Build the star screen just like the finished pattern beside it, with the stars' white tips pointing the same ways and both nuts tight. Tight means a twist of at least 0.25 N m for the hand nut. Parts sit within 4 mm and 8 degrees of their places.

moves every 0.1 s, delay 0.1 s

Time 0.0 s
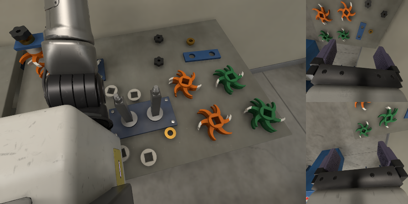C565 R582528276500600500477500597094e556519209 L528517344501600501477499597094e459510364 E577566

hold
R500499500 L500499500
R500495500e500495500 L500495500e500495500
R500489500e500489500 L500489500e500489500
R500484500e501484500 L500484500e500484500
R500481500e500481500 L500480500e500481500
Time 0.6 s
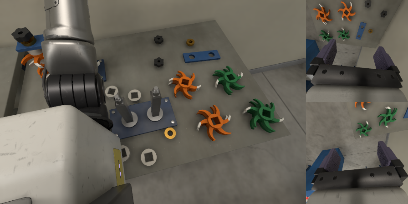C566 R585527275500600500476500597094e560518207 L530516342501600501476499597094e461510361 E577566

R500477500e498478502 L500477500e501478499
R500475500e497477503 L500476500e501478498
R500478501e499480502 L500478500e501479499
R500481500e501480500 L500480500e500480500
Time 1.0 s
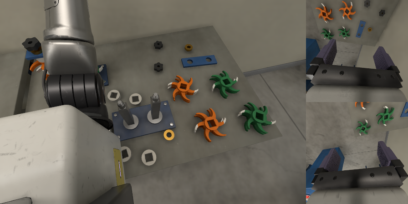C567 R581526274500600500476500597094e556518206 L526515340501600501475499597094e458509359 E577566

R501481500e501480499 L500481500e500480500
R501479500e500479500 L500480500e500480500
R500479500e500479500 L500479500e500479500
R500479500e500479500 L500479500e500479500
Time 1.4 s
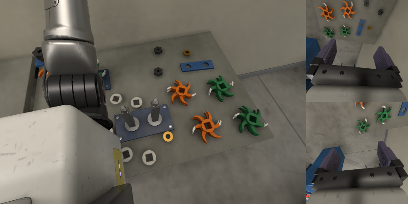C566 R583526272500600500477500597094e557517205 L528515340501600501477499597094e460509359 E577566

R500478500e500479500 L500478500e500479500
R500478500e500479500 L500478500e500479500
R500479500e500479500 L500479500e500479500
R500481500e501480499 L500481500e500480500
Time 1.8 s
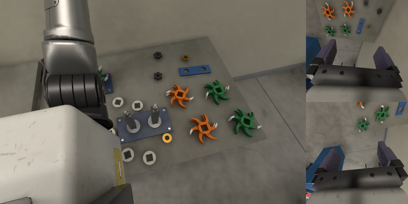C566 R582524272500600500476500597094e556516205 L528513339501600501476499597094e459508358 E577566

R500481500e501480499 L500481500e500480500
R500479500e500479500 L500479500e500479500
R500478500e500479500 L500478500e500479500
R500479500e500479499 L500479500e500479500
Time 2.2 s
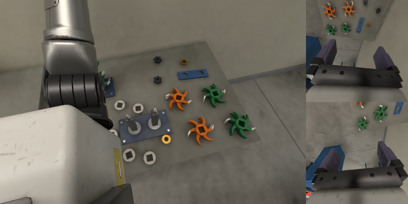C566 R582526271500600500477500597094e556518204 L528515339501600501477499597094e460509358 E577566

R500480500e500479499 L500480500e500480500
R500480500e500480500 L500480500e500480500
R500481500e501481499 L500481500e500480500
R500484500e503482498 L500484500e499482501
